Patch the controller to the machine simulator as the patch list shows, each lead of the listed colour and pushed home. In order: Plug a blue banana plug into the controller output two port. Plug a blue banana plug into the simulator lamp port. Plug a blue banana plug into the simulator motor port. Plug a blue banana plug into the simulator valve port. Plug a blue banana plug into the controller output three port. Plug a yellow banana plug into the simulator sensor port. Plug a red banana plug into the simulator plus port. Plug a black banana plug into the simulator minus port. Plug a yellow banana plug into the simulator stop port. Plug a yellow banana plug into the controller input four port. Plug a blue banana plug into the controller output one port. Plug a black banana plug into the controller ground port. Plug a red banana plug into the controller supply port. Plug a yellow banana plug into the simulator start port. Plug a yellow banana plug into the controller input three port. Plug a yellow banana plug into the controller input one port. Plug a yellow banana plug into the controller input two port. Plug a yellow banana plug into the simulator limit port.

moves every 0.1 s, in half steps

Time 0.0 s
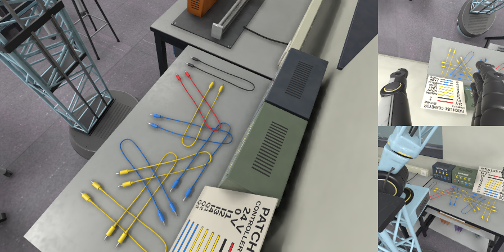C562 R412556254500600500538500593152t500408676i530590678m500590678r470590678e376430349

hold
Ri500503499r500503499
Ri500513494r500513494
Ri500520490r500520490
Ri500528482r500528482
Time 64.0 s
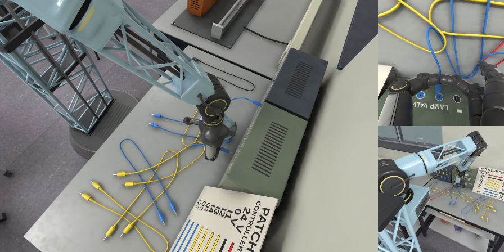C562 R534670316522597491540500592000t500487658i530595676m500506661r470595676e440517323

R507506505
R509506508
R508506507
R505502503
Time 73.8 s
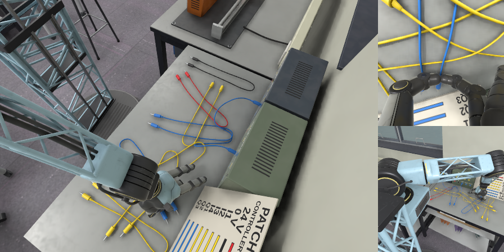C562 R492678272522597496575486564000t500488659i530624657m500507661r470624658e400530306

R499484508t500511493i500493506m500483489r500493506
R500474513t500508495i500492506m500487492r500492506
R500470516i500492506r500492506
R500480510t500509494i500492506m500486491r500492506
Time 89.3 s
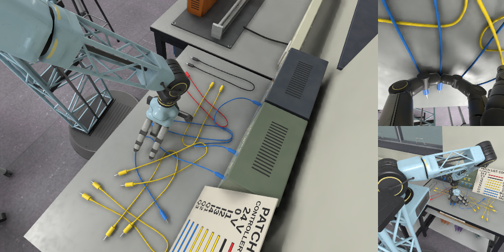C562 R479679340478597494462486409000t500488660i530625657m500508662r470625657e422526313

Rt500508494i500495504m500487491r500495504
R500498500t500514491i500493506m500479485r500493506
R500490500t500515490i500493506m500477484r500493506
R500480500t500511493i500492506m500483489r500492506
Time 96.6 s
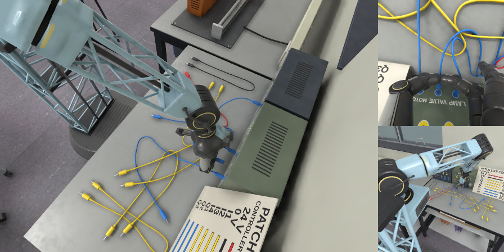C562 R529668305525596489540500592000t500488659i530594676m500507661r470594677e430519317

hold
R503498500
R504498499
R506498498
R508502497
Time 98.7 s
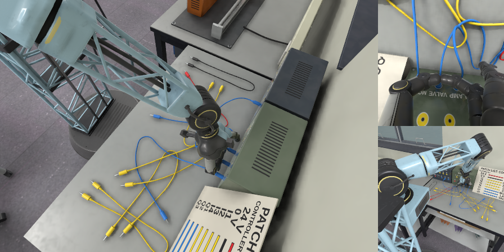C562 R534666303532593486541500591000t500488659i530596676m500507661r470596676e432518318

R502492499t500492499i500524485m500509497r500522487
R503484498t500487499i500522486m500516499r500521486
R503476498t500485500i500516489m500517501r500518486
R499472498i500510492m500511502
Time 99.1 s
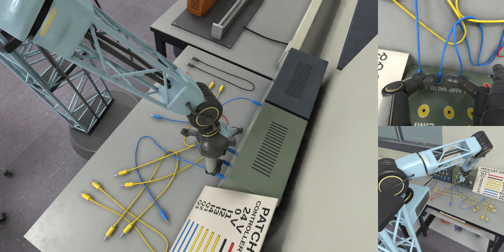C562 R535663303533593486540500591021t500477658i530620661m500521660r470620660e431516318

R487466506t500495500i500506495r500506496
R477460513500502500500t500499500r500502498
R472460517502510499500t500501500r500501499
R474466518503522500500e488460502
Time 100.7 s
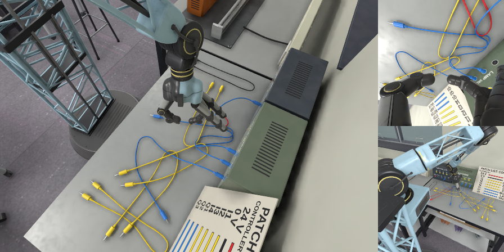C562 R502647329504596472599492486025t500475658i530624657m500523660r470625657e427495319

R464508539503556498500e499514496
R463512534503556498500e499514496
R466514535503556498500e503516498
R468514533503556498500e498520494
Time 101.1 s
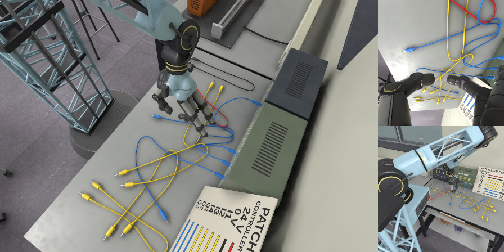C562 R494649337494597475583490445025t500475658i530624657m500523660r470625657e427499318

R466516532502556496500e498524494
R465520530502558496500e498524494
R468526530500558497500e501528494
R471528528500556497500e497530492
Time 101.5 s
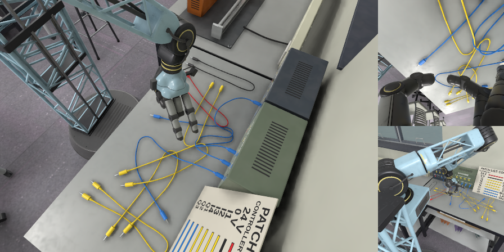C562 R487654344487597479551488415025t500475658i530624657m500523660r470625657e426504317

R473532527500556497500e495536491
R475538523500556497500e495542491
R479544519499556496500e497546492
R486546514499556496500e494548492
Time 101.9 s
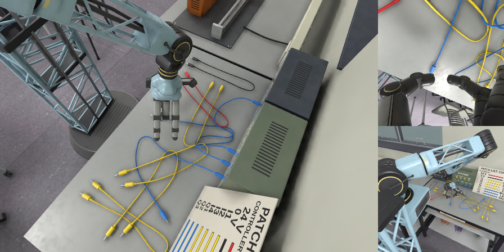C562 R482661348483597485515487402025t500475658i530624657m500523660r470625657e425513315

R490542510498552497500e495548494
R497540505498544497500
R498532504499534498500
R498522501499524498500
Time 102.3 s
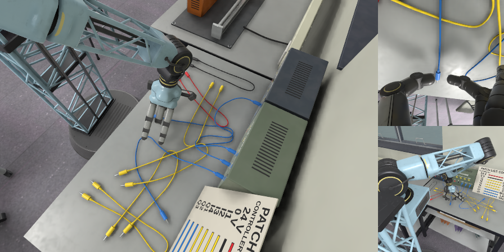C562 R481671350480597490478486403025t500475658i530624657m500523660r470625657e424522314

R500510500499514498500
hold
hold
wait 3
R498504501t500503500m500496500
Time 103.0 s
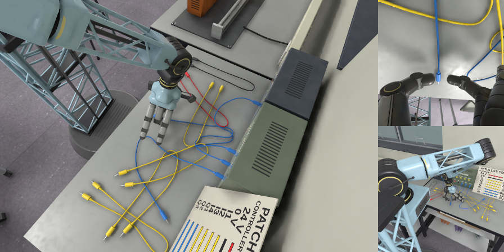C562 R481672350480598491475485404025t500475658i530624657m500523660r470625657e424523314

R498508501500498500500t500501500m500498499
R501510502t500505498i500496503m500491496r500496503
R501510502503498500500t500502500i500501500m500498500r500500499
R500512503t500501499m500497499r500500499e495516497
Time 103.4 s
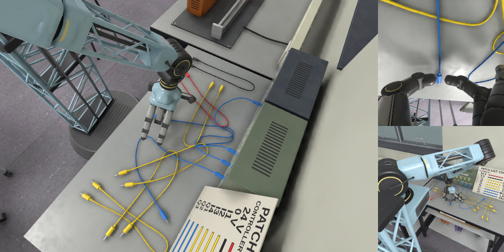C562 R481674351480598491476486404016t500478657i530622659m500517658r470622659e425524314

R498512501t500498501m500502502r500503498
R500510500t500501501m500501501
R502510499t500504499i500497502m500494498r500498502
R500512500t500501501i500501500m500500501r500499501
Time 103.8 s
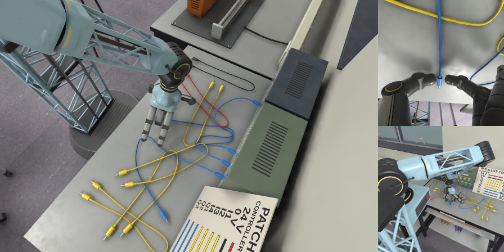C562 R481676351480598492476487404016t500478658i530624657m500517659r470625657e425527314

R498512501t500501500
R498510501r500504496
R500510500r500502498
R500510500r500502498
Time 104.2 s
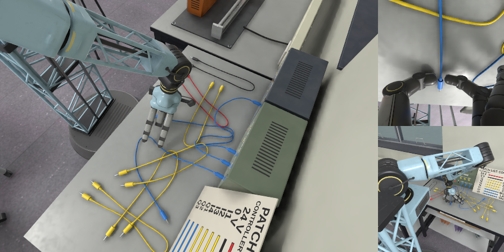C562 R481678351480598492476487404015t500479658i530625657m500518660r470623658e425528314

Rr500503497
R500500500
hold
Rt500500501
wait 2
Rt500499501
R499500498t500500501m500499500r500502498
Rt500504501m500496500
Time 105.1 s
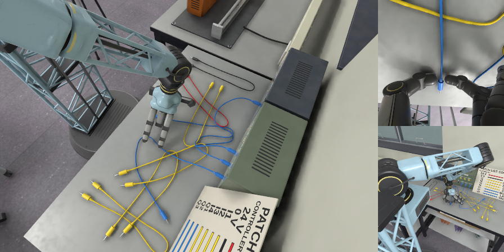C562 R481679351480598492476487404015t500480658i530625656m500518660r470622659e425529315

Rt500505500m500495500
R500500500t500505500m500495500r500503497
Rt500504500m500495500
Rt500504500m500495500
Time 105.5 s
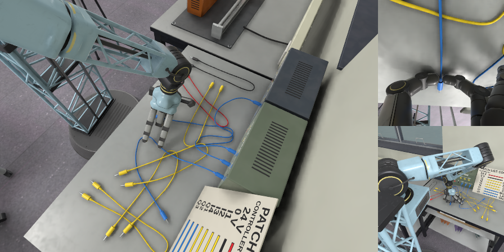C562 R481679351480598492476487404004t500485658i530625656m500512660r470621660e425529315

Rt500504500m500495500
Rt500504500m500496500
Rt500504500m500495500
Rt500505499m500494499
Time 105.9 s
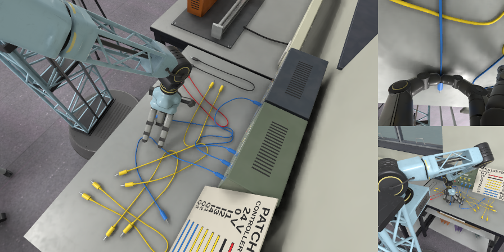C562 R481679351480598491476487404000t500488659i530625656m500509661r470621661e425529315

Rt500505499m500494499
Rt500505496i500498502m500492495r500503497
R500500500t500509494i500493506m500485491r500499501
R500496500t500513491m500480486r500495504
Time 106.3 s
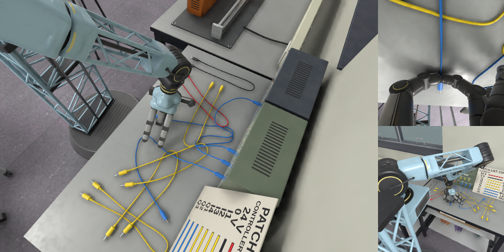C562 R481679351480598491476487404000t500488659i530623658m500508662r470620661e425528315

R500486500t500511492i500492506m500482488r500493506
R500476500i500492506r500492506
R500470500t500512492i500492506m500482488r500493505
R498478501i500492505r500495503
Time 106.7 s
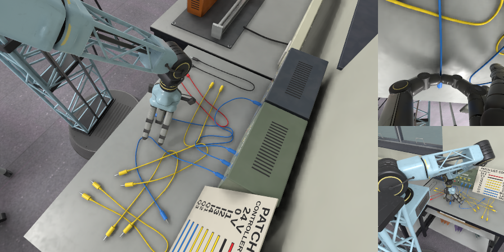C562 R481674351480598491476487404000t500488659i530613666m500508661r470610669e425524314

R500490500i500492505m500481488
R500498500i500492505m500481487r500501499
Ri500492505
Rt500513491i500492505m500480486
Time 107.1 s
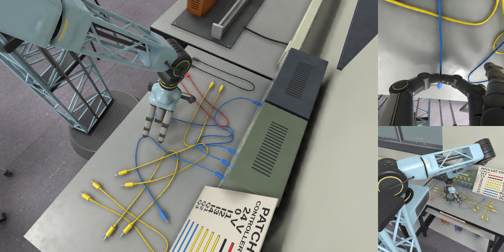C562 R481673351480598491476487404000t500488659i530604672m500508661r470603673e425523314

Ri500492504
hold
Rt500514491m500479486
Ri500497501m500479485
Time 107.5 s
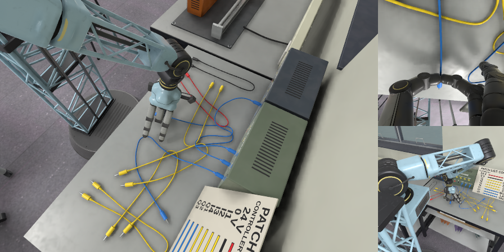C562 R481673351480598491476487404000t500488659i530597676m500508661r470603673e425523314

Rt500514490m500478485
hold
Rt500515490m500478484
R504494502500494500500m500477484
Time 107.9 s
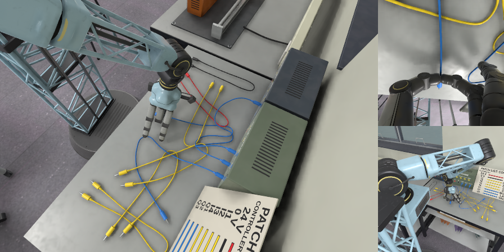C562 R481673351480598491476487404000t500489659i530594676m500507661r470603673e425523314

R512484506501484502500t500515489m500477483e508488504
R522470508501474502500m500476483e517480509
R532458511502462503500e523472513
R538452513501452504500e528466516
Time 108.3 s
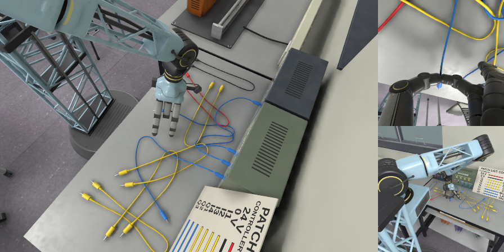C562 R486666352481597488500488401000t500489659i530594676m500507661r470603673e428519316

R542450515501448504500e535462521
R544450516502446506500e537460524
R544454516502444506500e534464524
R544460516499444506500e536470525
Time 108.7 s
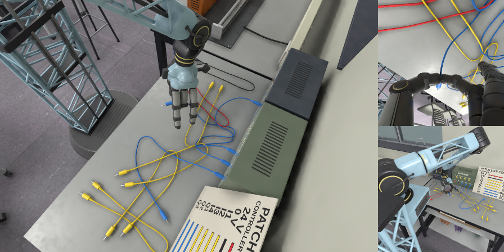C562 R496655356484597481542490410000t500489659i530594676m500507661r470603673e435511321

R544468516499444506500e536478525
R545474515499444506500e531480524
R545478515498446504500e533482525
R545482515498446504500e534486527
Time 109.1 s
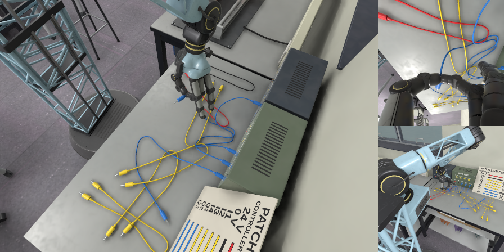C562 R506650359489596475576491435000t500489659i530594676m500507661r470603673e443506326

R545486515498444504500e530486525
R544490516497444505500e530488525
R542492515495444504500e525488521
R544494514497444502500e523494520
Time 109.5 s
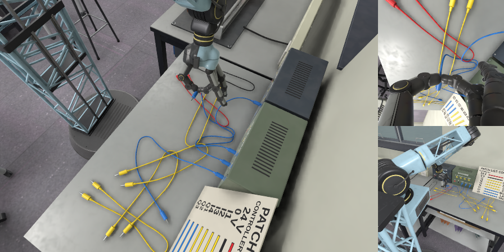C562 R516648362498595470596493474000t500489659i530594676m500507661r470603673e449503332

R544498511497444502500e519492518
R545500508496444501500e519494518
R545502508496446501500e518496516
R546502507496446501500e513494513
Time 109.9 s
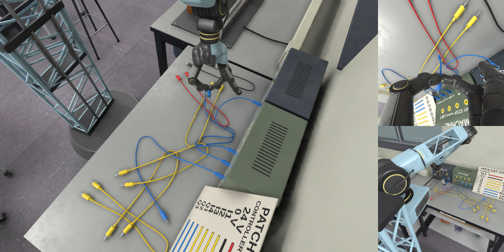C562 R527648364509594468599496516000t500489659i530594676m500507661r470603673e453502335

R545508505494444499500e510498510
R545514502494444499500e513506510
R546518500494444499500e511508507
R549524497496444498500e509514505
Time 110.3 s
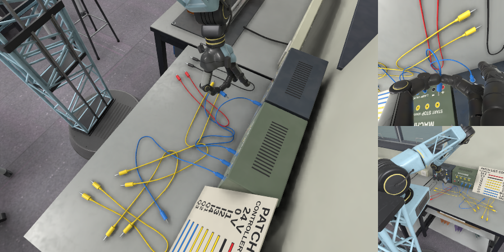C562 R537651364522593471583498556000t500489659i530594676m500507661r470603673e456503338

R551532490496444498500e507518502
R552534482495446497500e506522501
R551538477495448497500e504526499
R548534477498452497500
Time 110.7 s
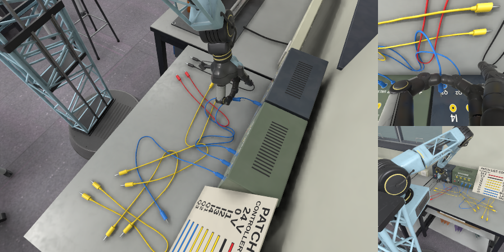C562 R549659361533592479554500584000t500489659i530594676m500507661r470603673e459508339

R538528477498462497500r500505497
R528526483499476496500
R518530488500490497500
R516528488
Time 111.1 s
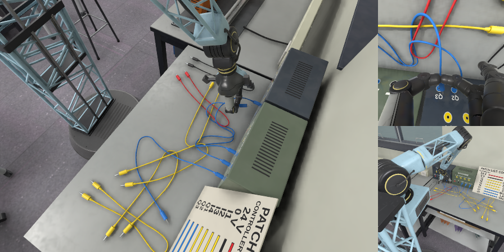C562 R555665357537591484540500592000t500489659i530594676m500507661r470607671e461512340

R514524492t500513491i500499500m500480486
R511518494t500509494i500497501m500485491r500499501
R509510495t500508494i500498501m500487492
R506504498i500501500
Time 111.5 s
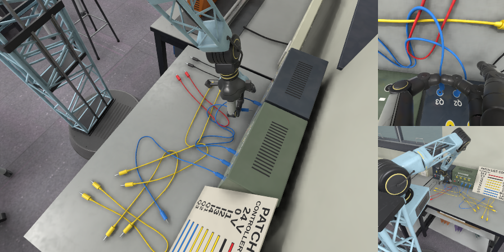C562 R557669356537591484540500592000t500488659i530592677m500508662r470606671e462516341

Rt500509494m500486491r500501499
hold
Rt500510494m500485491r500500499
Rm500485490r500497502
Rt500511493m500484490r500495503
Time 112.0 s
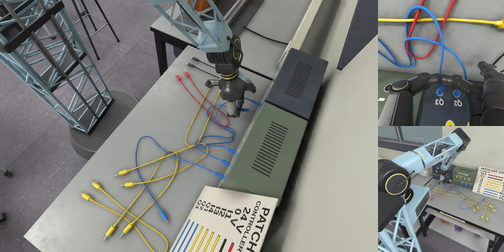C562 R558669356538591484540500592000t500488659i530594677m500507662r470606671e462516341

Rm500484489r500494503
Rm500483489r500498501
Rr500498501
Rt500512492m500482488r500497501
Rr500497501
Rr500498501
R500502497m500481487r500497501
